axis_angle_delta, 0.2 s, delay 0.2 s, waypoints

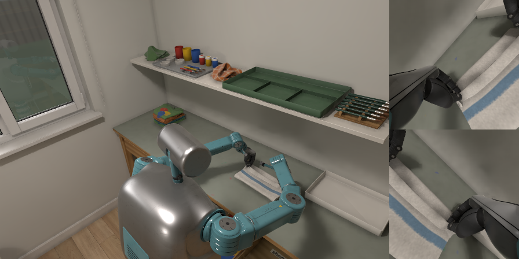R 671 -101 852, -12 0 -99, 99 -1 -12, 0, tips 15 43 122, 21 55 125, 4 53 124. L 686 131 850, -12 2 -99, -99 11 12, 0, tips 17 -42 123, 21 -56 125, 3 -50 123. Base. Camera -303 -621 1875, 54 66 -52, 74 -67 -9

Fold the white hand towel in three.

right position: 1.1 0.2 -1.3; rotation: -0.04 -0.99 0.12 0.7; thumb: 0.6 3.4 -2.0; index: -0.2 -2.6 -1.4; middle: 0.1 -1.0 -0.5
left position: 1.2 -0.1 -1.0; rotation: 0.22 -0.95 -0.23 0.2; thumb: 0.4 -3.6 -2.1; index: -0.2 2.8 -1.4; middle: 0.1 0.8 -0.5
base: 0.0 0.0 0.0
